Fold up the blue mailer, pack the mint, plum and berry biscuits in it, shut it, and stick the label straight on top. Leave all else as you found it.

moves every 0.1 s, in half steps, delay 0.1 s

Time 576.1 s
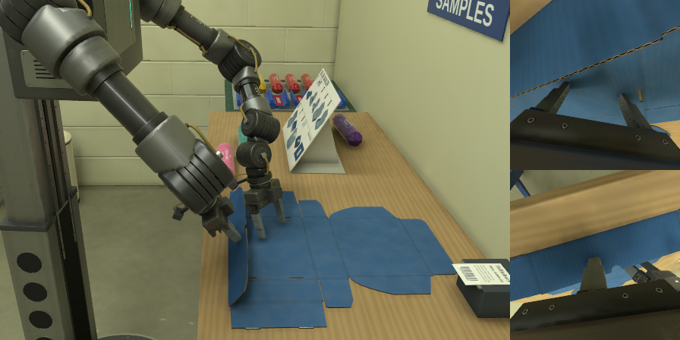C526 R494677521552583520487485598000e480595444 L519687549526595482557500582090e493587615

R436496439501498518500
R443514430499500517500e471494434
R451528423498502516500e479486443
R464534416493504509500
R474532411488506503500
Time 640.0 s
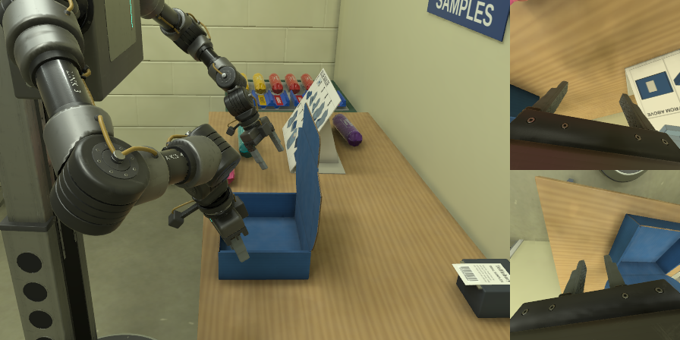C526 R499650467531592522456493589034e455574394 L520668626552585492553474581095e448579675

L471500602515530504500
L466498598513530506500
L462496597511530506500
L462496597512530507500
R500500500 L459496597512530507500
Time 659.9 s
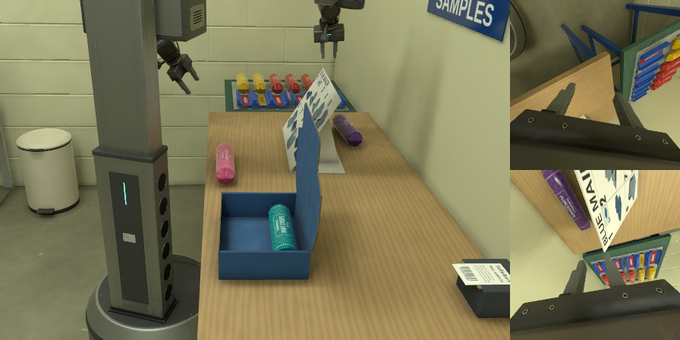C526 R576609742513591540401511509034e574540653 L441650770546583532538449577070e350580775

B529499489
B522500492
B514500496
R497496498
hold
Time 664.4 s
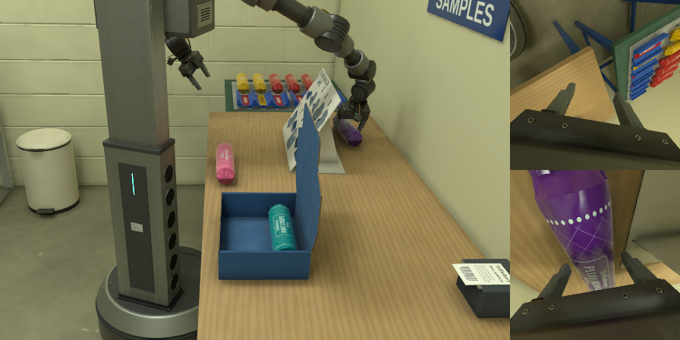C526 R599683734487592537402492483092e567576681 L450650783547583530541449576070e359580792

hold
R500500500
hold
hold
hold
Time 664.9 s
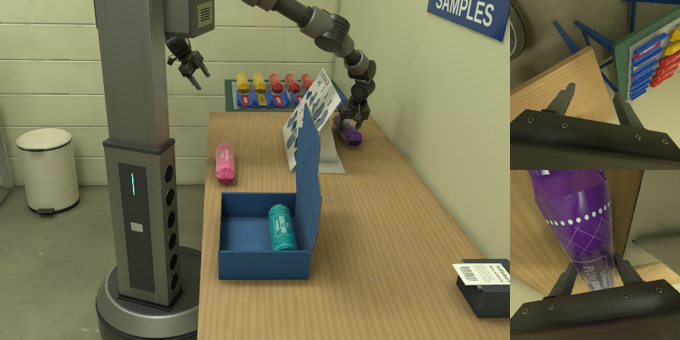C526 R599683734487592537402492483063e567576681 L450650783547583530541449576070e359580792

hold
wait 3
R502472501 L468500502496498502500
R504440501e528448464 L433498508493494505500
R507408501e537426456 L409498512491492508500
R506392499 L399500515491492508500
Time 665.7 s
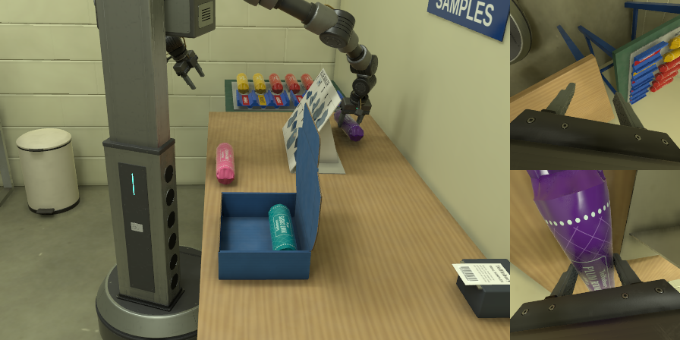C526 R599675734487592536402492483063e570572678 L441650784544585529540453578070e353579792

R506384499 L394502518491492508500
R507386501 L394506521491490511500
R507390501 L400506523493490512500e431468497
R508388503502498501500 L401508526496490512500e432468492
R500388510502496501500 L398510529496488512500e429470487
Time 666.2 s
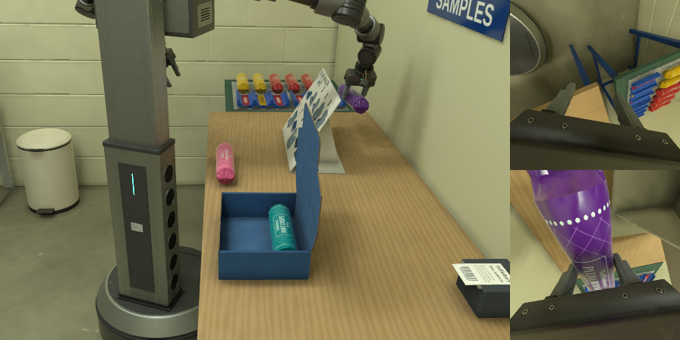C526 R601646734487592536402493483063e577553666 L414651789534590526537462585070e333573792

R485392516503494500500 L397510531497488513500e432476482
R465400528503490500500 L397512534500488513500e436476481
R448410540503488500500 L400514533500490513500
R437422547503486502500 L402514537502490514500
R431430552506486502500 L403516539502488514500
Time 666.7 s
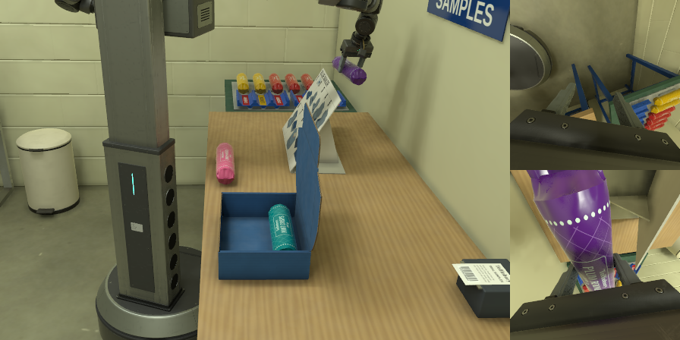C526 R593621740485592537403494476063e578542661 L388654798521594527532467589070e315566787

R424440555506484502500 L406516538503488512500
R418446555504484501500 L409516538504488514500
R413456556504484501500 L421514532506490512500
R410468556506482499500 L441510527505494509500e480488490
R405482553507482498500 L468506515503496505500
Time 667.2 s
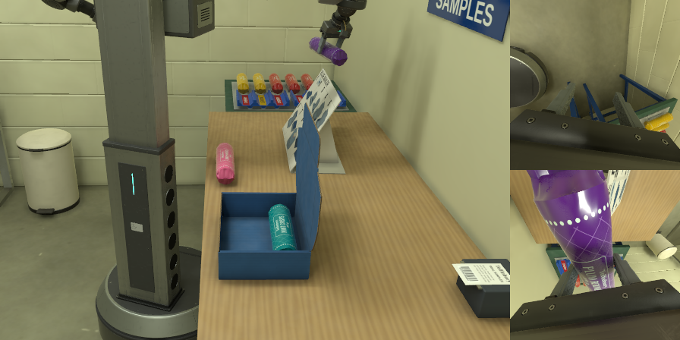C526 R572607755479590538408494462063e579541667 L365658808507594532527467591070e304562781

R404498547505482497500
R403512543505480497500 L500500500
R401520539505480497500e492522555
R402528535504482495500e491522554
R401536532504482495500
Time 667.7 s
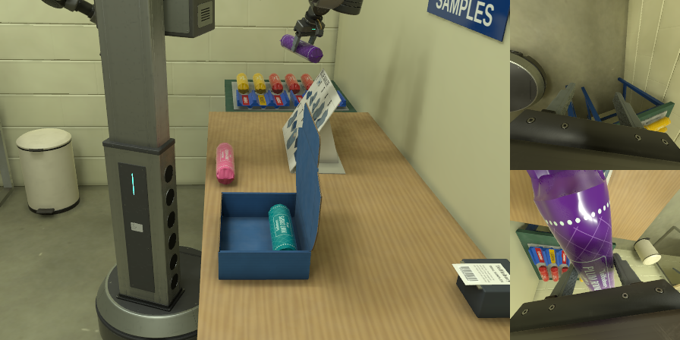C526 R547609767476589538416500447063e577547680 L362658809505594533526467591070e303561780

R405542530502480494500
R408546527503482492500
R409552525503482492500
R409554522504482495500
R413554520502484494500
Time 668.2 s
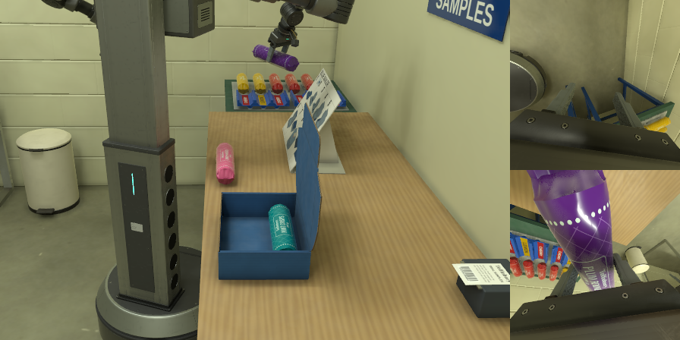C526 R522622775475590536426506433063e572557696 L362659809505594533526467591070e303561780

R416554520502484494500
R429548516502486494500
R446538511504490495500
R471520505501494498500
hold
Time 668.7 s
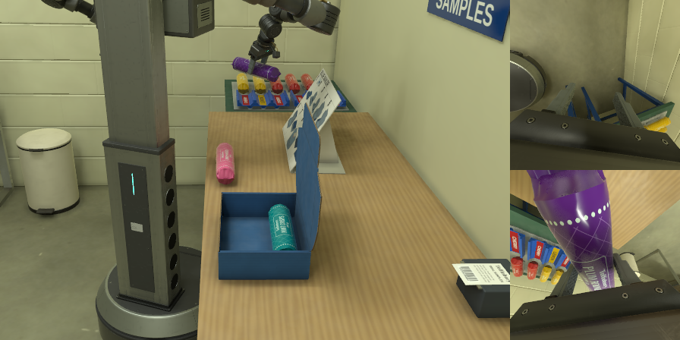C526 R503635779475590535435511425063e563568709 L362659809505594533526467591070e303561780

hold
hold
hold
R498498499
B498500500
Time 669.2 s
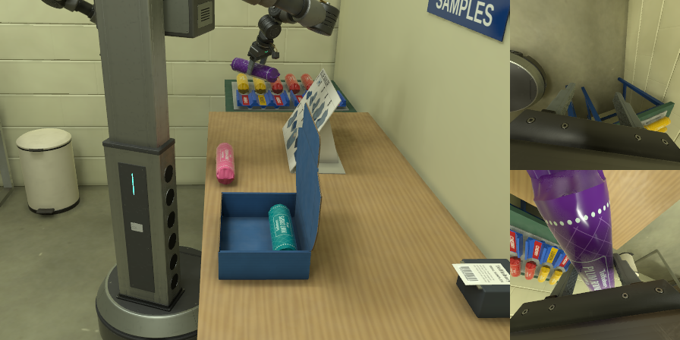C526 R503635779475590534435511424063e562569710 L362659809505594533526467590070e303561780

B494500500
B487500501
B479500501
B471500501
B464500501
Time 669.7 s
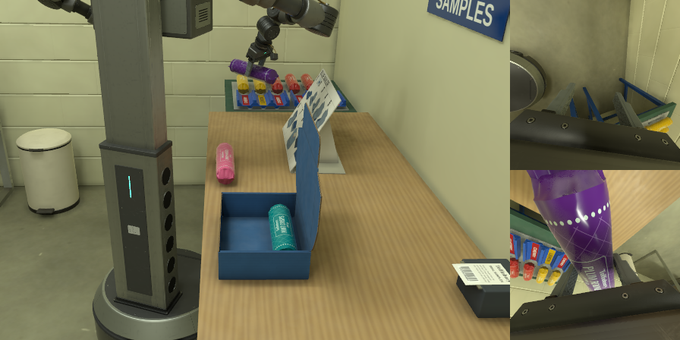C526 R501636773475591534435510424063e560569705 L360659803505594533526467591070e301561775

B459500502
B452500502
B447500502
B442500502
B438500503
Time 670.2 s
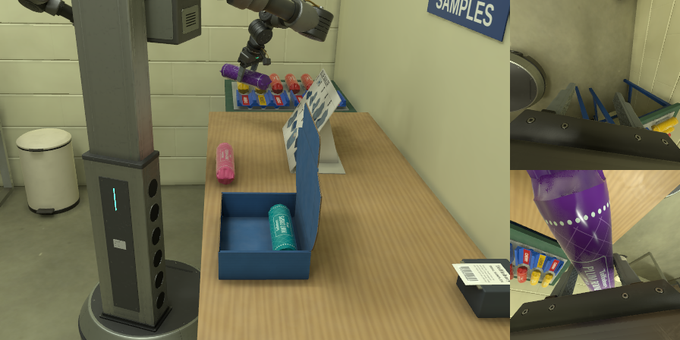C526 R493636750474590534436510424063e553569684 L352659779505594533526467591070e294561753

B434500503
B432500503
B429500503
B428500503
B426500502
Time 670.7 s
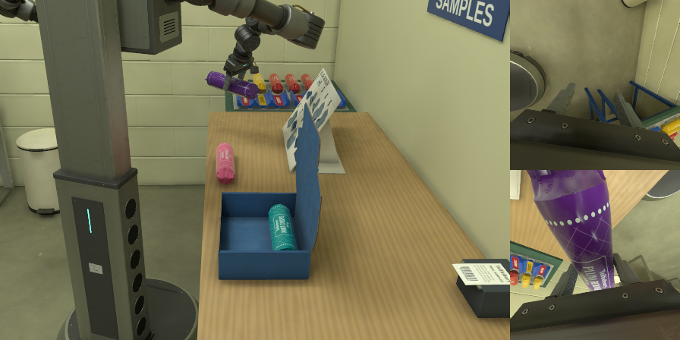C526 R481636716474590534437510423063e542569651 L340659743505594533525467591070e282561718

B428500502
B428500503
B429500503
B431500503
B435500502
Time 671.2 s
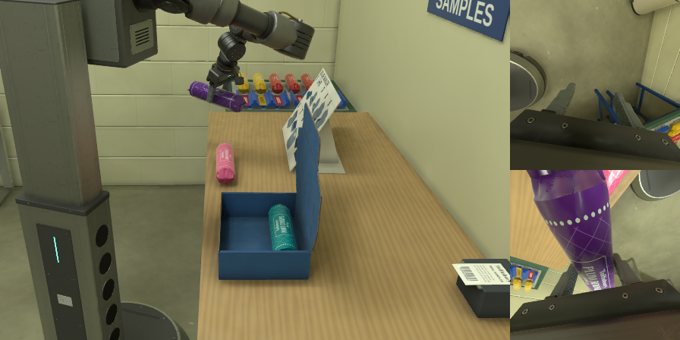C526 R469635679474590534437511423063e531569615 L328658706504594533524467591070e270561679

B439500502
B442500502
B447500502
B454500502
B459500502
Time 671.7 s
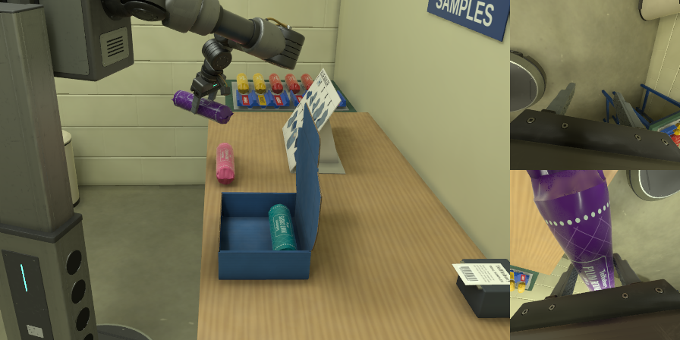C526 R460635650474590534438511423063e521569586 L318658675504594533524466591070e260561648

B466500501
B473500501
B480500501
B487500501
B494500499
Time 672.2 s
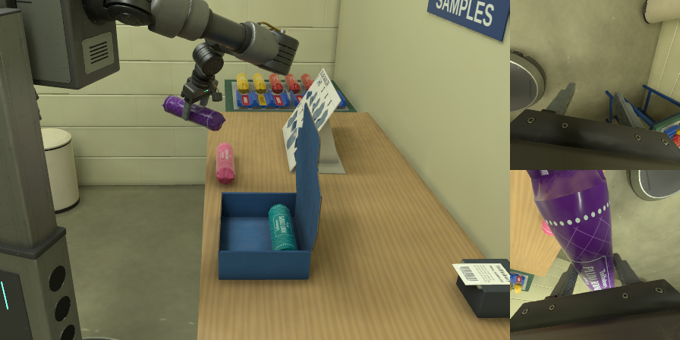C526 R455635635473590534438511422063e516569570 L313658660504594534523466591070e255561631

B499500495
B500500489
B500500480
B500500472
B501500464
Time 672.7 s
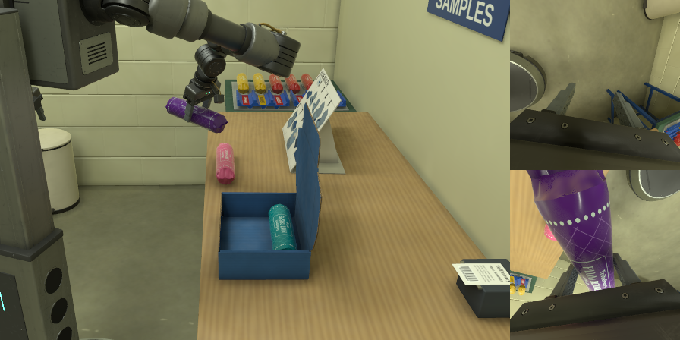C526 R459636632475591534435510425063e517569565 L318659662505594533527467590070e257561632

R502496497 B500500458
L503500500 B500500451
B500500445
R501498498 B500500438
B500500432
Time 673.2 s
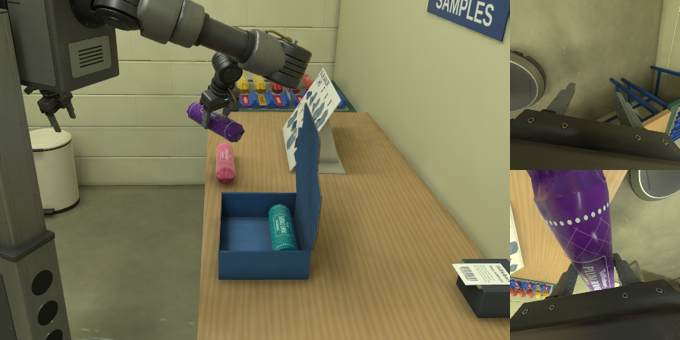C526 R476635615481590538423511437063e521569540 L343659670511594532542467584070e276561650

R501498496 L501498498 B500500429
B500500425
B500500421
L500500500 B501500419
B501500416
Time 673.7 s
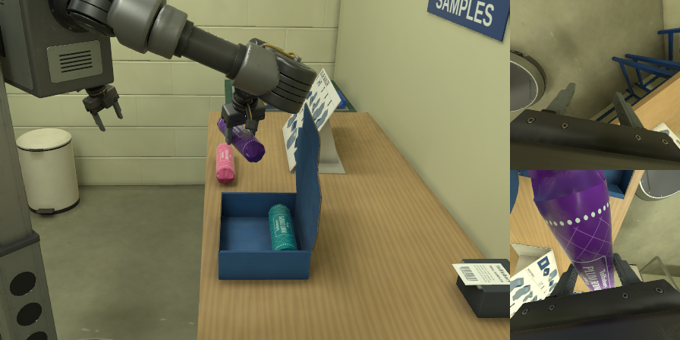C526 R496635583492590542409511461063e520569500 L383659672519594527564467570070e313561671

L501498498 B500500416
R500498497 B500500416
B500500415
B500500417
B500500419
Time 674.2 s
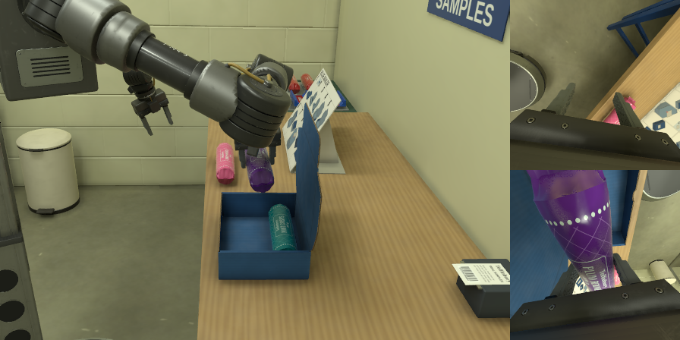C526 R507635542506590542401511491063e504569455 L428658662527594520582467547070e361561682

B500500422
B500500426
B500500432
L497500500 B500500436
B500500442
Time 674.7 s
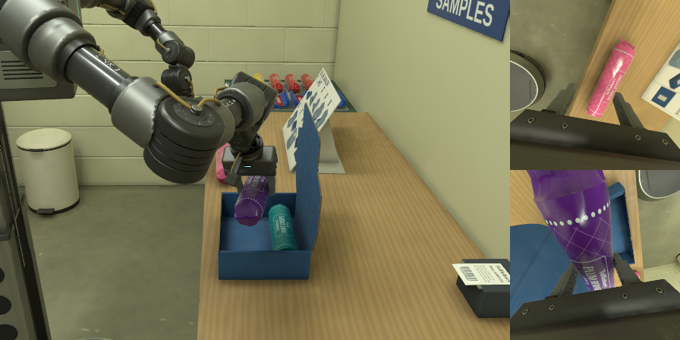C526 R506635504517590539402510518063e478569421 L463658641531594512592467522070e405561679

B500500448
R500498503 L499500502 B500500454
B500500462
L499500502 B500500470
L498500503 B500500477
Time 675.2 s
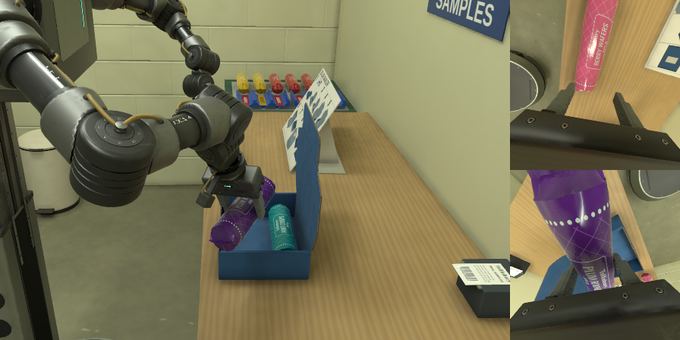C526 R500635481524590536407511535063e457569404 L481659624533594506594467506070e432561671

B500500485
R499496504 L498500503 B500500493
hold
hold
hold
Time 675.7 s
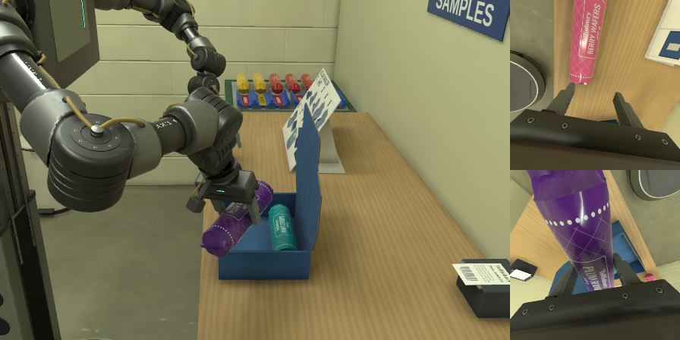C526 R498635477525590535408511539063e451569400 L484659620533594505594467502070e439561668

hold
hold
R502510530502496497500
R506524563507492495500
R509532586506488492500
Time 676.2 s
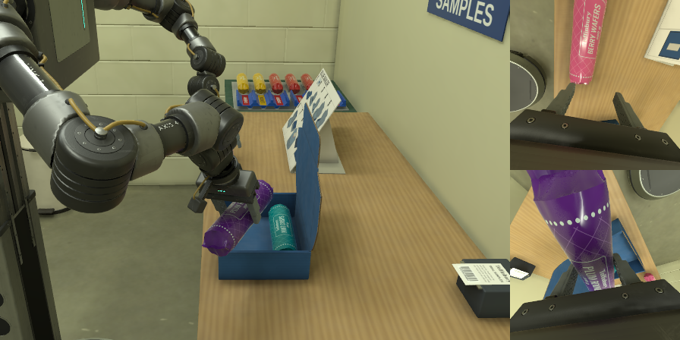C526 R499637481525590536408511537063e452570401 L484658620533594505594467502070e439561668

R511532595504486488500
R510528600501486486500
R508524600498484483500
R509518599495482481500
R509516599492480478500e528522578
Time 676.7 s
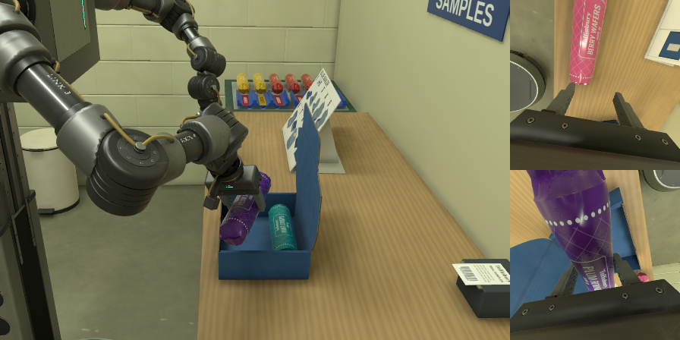C526 R502645506530586541405522524063e458581417 L484659620533594505594467502070e439561668

R509520601490478477500e527520582
R509526596489478479500e521520583
R507532579489482481500e511520570
R505534558492486484500
R502522530497492490500
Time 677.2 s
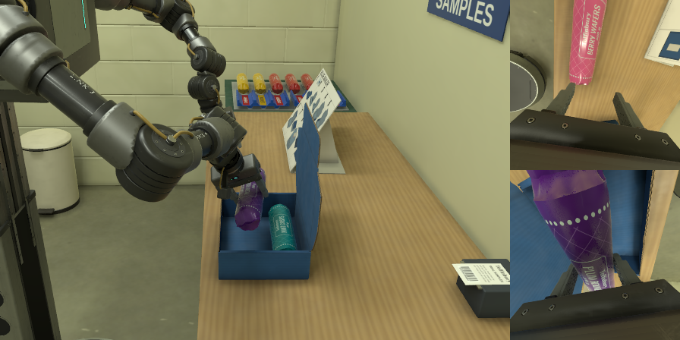C526 R505652530538584539408540505063e464587438 L484659620533594505594467502070e439561668

hold
hold
hold
R500520500498496496500
R502542504497494495500
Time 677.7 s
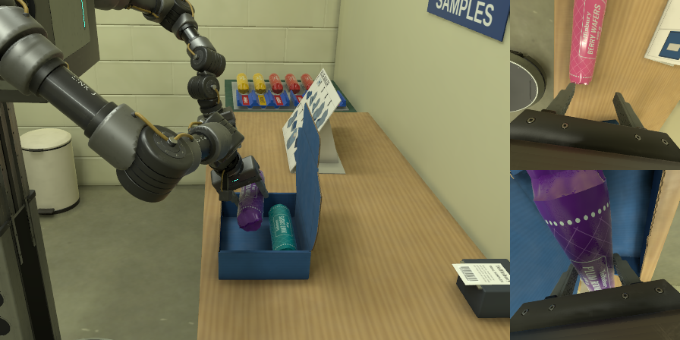C526 R505654532540583540409542502063e463588441 L484659620533594505594467502070e439561668

R502554504498494493500
R503556502499494494500
R503558502499496494500
R506556502
R507554501
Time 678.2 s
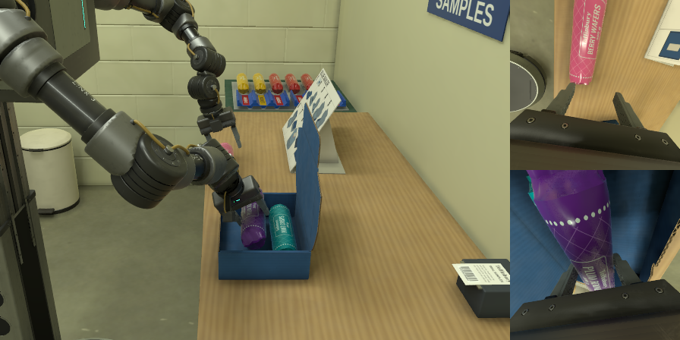C526 R506670533542582540412547497063e460593444 L484659620533594505594467502070e439561668

R514548501500498500500
R517538501
R520528500e504500524
R518516499
R517510498
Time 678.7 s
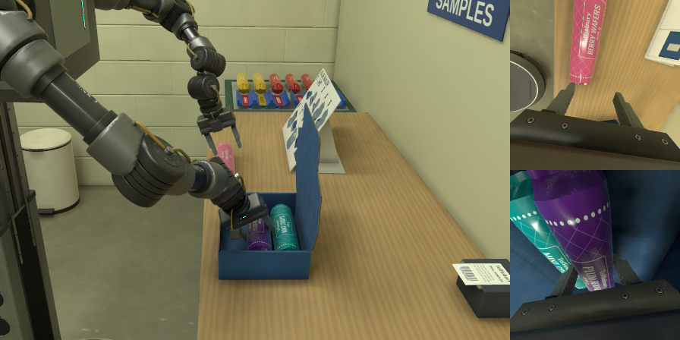C526 R510680533542581541412547496063e458596451 L484659620533594505594467502070e439561668

R508508499
R502506501500502500510
R498504499500502500507
R497502498500500500500
hold
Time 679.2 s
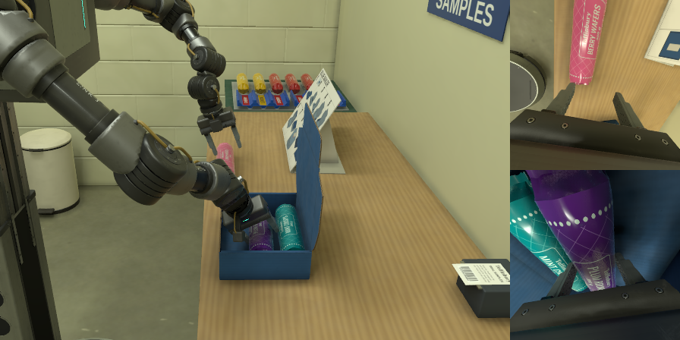C526 R512682533542582540412547496070e459597453 L484659620533594505594467502070e439561668

hold
hold
hold
R500500500
hold
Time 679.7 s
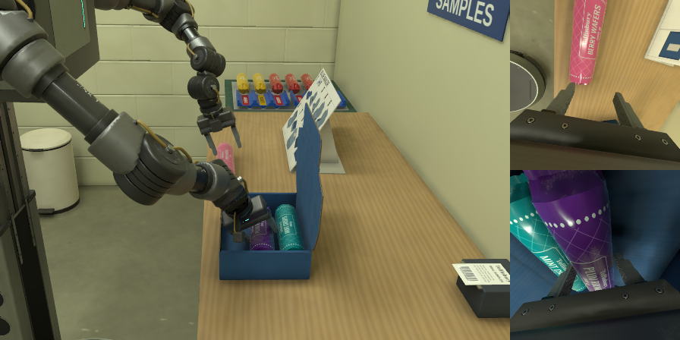C526 R512682533542581540412547496069e459597453 L484659620533594505594467502070e439561668

hold
hold
R497492495 L500506516490496503525
R493484492 L500514536482492504500
R499486494 L488520554477494507500
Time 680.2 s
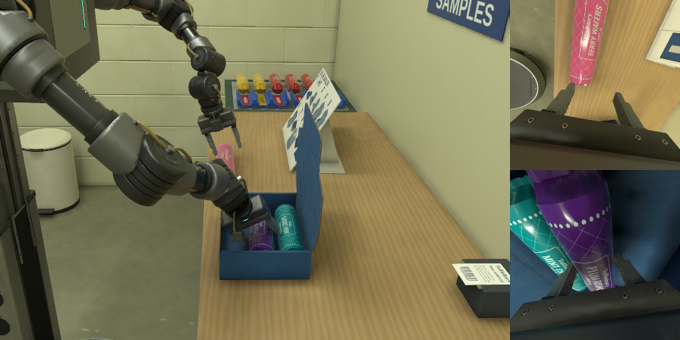C526 R511681532542582540412547496070e459596452 L484660622532595502595468506077e438561669

R510494500 L476522563474502510500
R516500502 L473524557477508510500
R514498501 L474524546481512508500
R505494497 L486516524
R495486491
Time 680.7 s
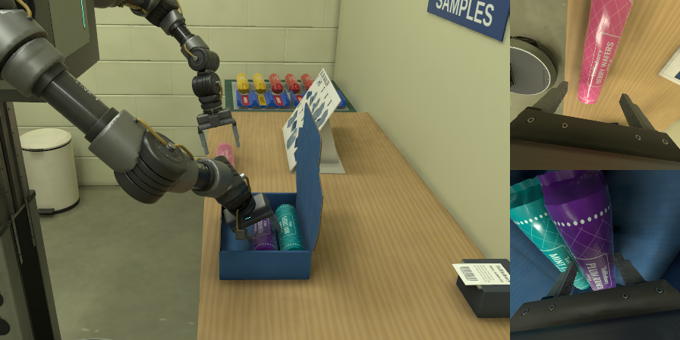C526 R513679532542582540412547496070e460595452 L479666636524596482597477507095e425558676

R482468484 L501498498500500500500
R473452473502502501500 L498498499
R459438465505506507500
R445430457507508511500e493478421
R436436449507510513500e491478421
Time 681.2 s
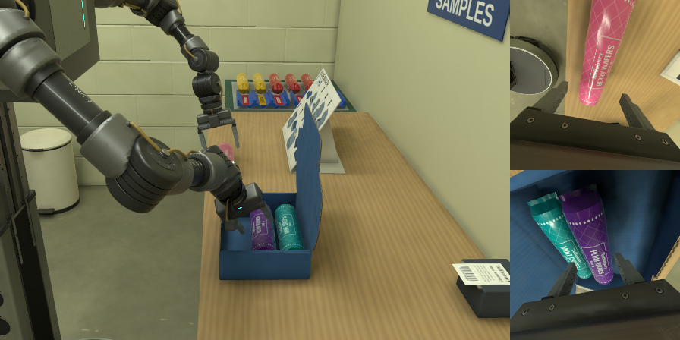C526 R506668526541582541410544500070e459593440 L479666636524595482597477507095e425558676

R429444444508512516500
R425454441508512516500
R423458439510514516500
R421462438512514514500
R426464439510514513500
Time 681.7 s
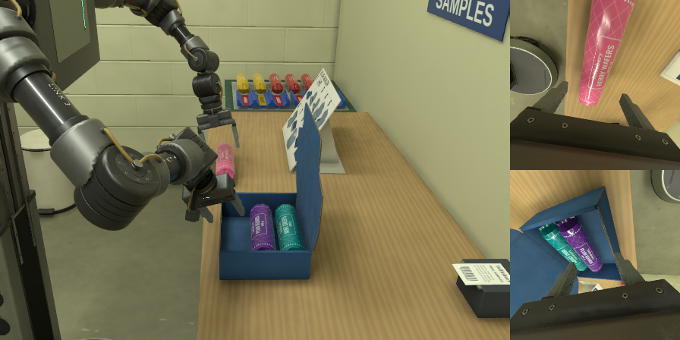C526 R487654511535583543406532514070e453589419 L479666636524595482597477507095e424558677

R434472448509512512500
R450478460508508509500
R472488478
hold
hold
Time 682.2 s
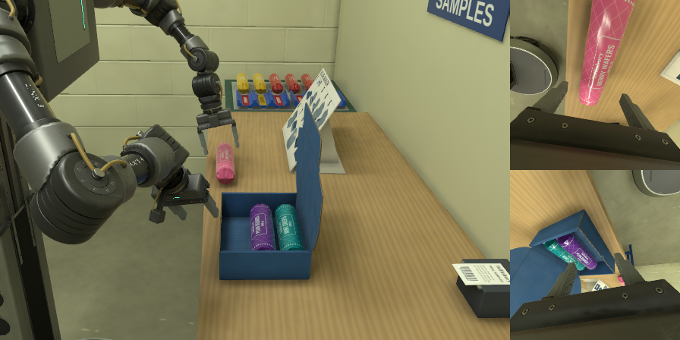C526 R475648500532583546406525522070e444585405 L479666636524595482597477507095e425558677

R500502500
L500502503499500502500
R498500499 L499514512493502502500
L501530521489502504500
R500500500500502500500 L503544528491502505500
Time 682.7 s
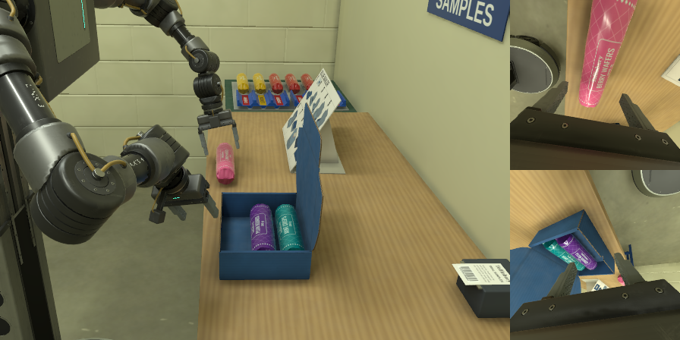C526 R475648500532583546406524522070e444585404 L479668638522595479597479507095e425558676

L506550528
L507548523497500500500
R500500500 L506542518
L506532512
L504526508
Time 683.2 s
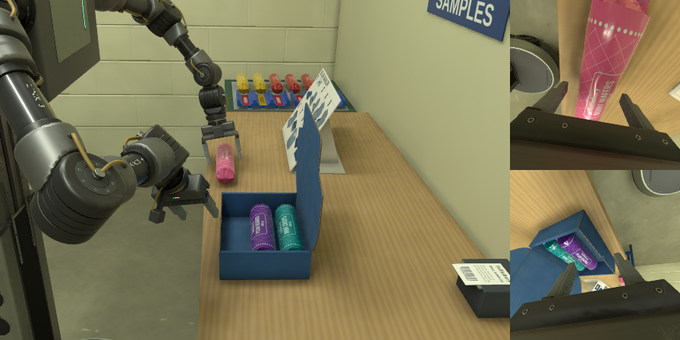C526 R475648500532583545406524523070e444585405 L480680644520595475598481507095e427565673

L502514507
hold
hold
L498500499500500500460
hold
hold
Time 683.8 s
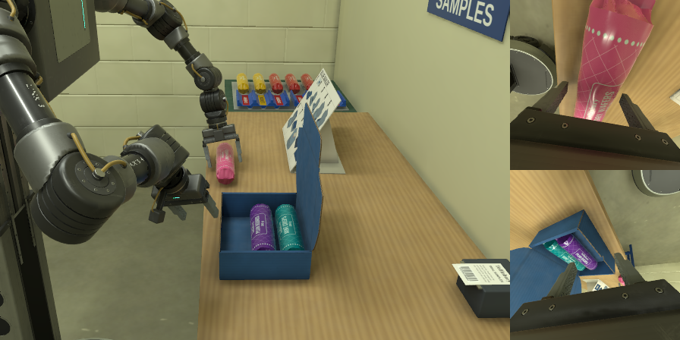C526 R475648500532583545406524523070e444585405 L481683645520595475598481507095e428567671

hold
hold
hold
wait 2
L494472498500500503500e500476510
L489446494499500507500
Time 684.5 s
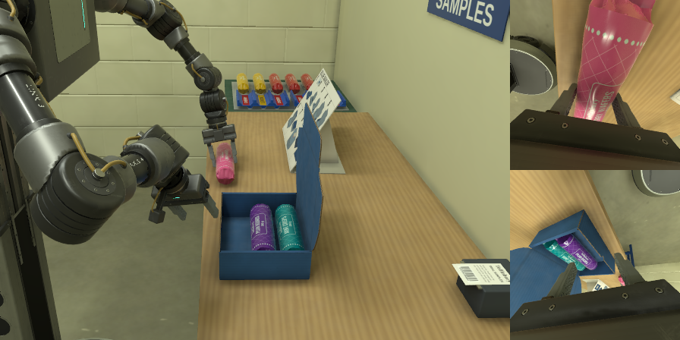C526 R475648500532583545406524523070e444585405 L481683645520595475598481507062e428568671

L496436466493502512500
L502440433486504517500
L513452406482506516500
L519466395480506515500
L523474390479506511500
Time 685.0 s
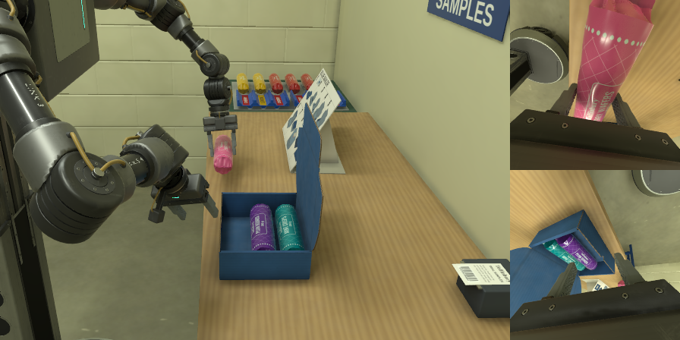C526 R474648500533583545406524523070e443585405 L480669633509594467600492506062e432561672

L523474390480504510500e549508467
L521476392481504508500
L523476390481504508500
L521478392484504508500
L520478394487504507500
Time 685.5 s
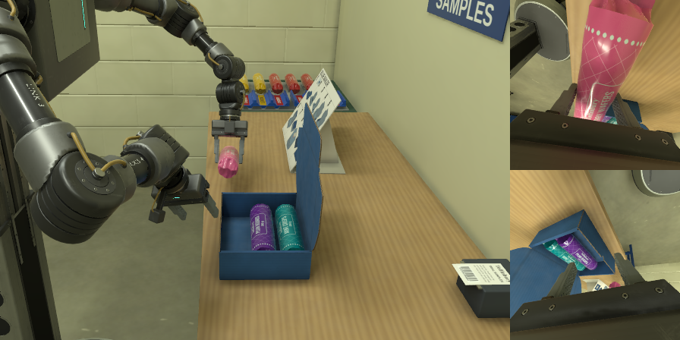C526 R475648500533583545406524523070e443585405 L486663604499587451600502502062e444564663

L520476394491502508500
L519476398495502506500
L518474397501502506500
L516474396503502505500e556500435
L515474397508500506500
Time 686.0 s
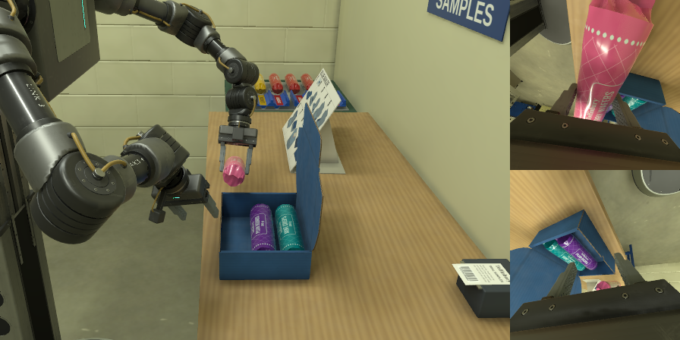C526 R475648500532583545406524523070e443585405 L491658576492584446600509500062e456568650

L515474400513500506500
L514474401518500506500
L513476403522500505500
L511482402525500504500
L510488403525500504500
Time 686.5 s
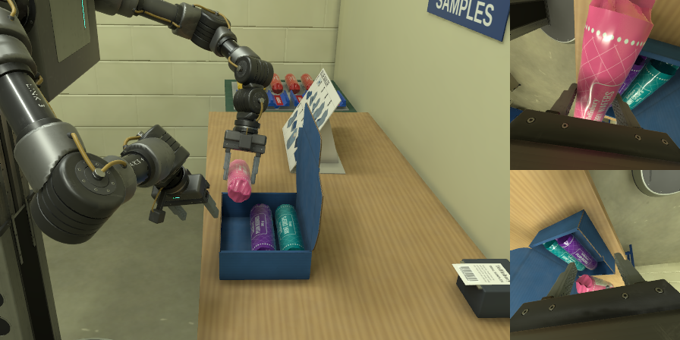C526 R475648500532583545406524523070e444585405 L495652550487590458599514501062e471566626

L509506421520500503500
L506520441515500504500
L504516470
L502504491
hold
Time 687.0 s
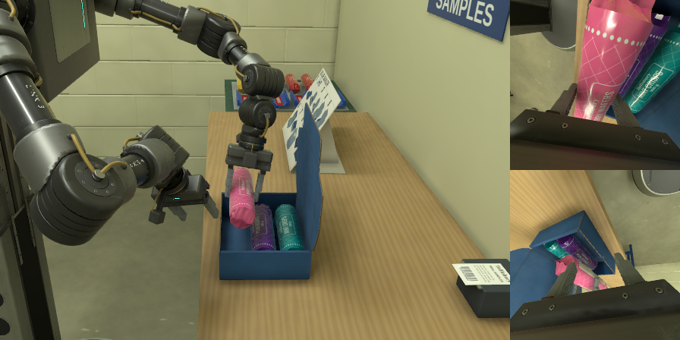C526 R475648500532583545406524523070e443585405 L497654531484595473598518504062e479565598

L498498503501500498500
hold
L500498497500500500500
hold
L499500502
